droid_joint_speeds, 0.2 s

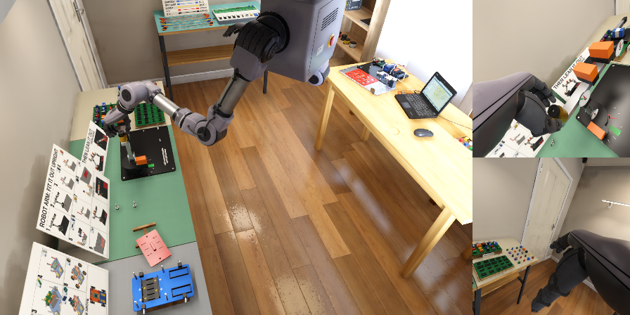R joints -8 14 136 10 -64 29, 473 -277 1247, 43 27 -86, 90 -22 38, 96, tips 15 -12 123, 26 105 124, 5 106 125, -16 106 122, -40 102 103. L joints 15 18 92 1 -75 28, 548 424 1109, -2 -1 -100, -89 -46 2, 34, tips 15 -23 124, 23 -71 126, 5 -71 125, -13 -71 121, -33 -72 109. Torso joints 795. Base. Camera -427 1020 1947, 41 -60 -69, -83 -56 0

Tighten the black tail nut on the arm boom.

[0.00, 0.01, 0.00, 0.00, 0.00, 0.01, 0.00, 0.000, 0.000, 0.000, 0.000, 0.000, 0.000, 0.000, 0.000, 0.000, 0.000, 0.000, 0.000, 0.000, 0.000, 0.000, 0.41, -0.54, -0.65, -1.52, -0.64, 1.97, 0.68, 0.000, -0.014, -0.001, 0.001, 0.006, 0.003, 0.000, 0.014, 0.000, 0.000, 0.009, 0.000, 0.003, 0.013, 0.000, 0.000, 0.000, 0.000, 0.00]
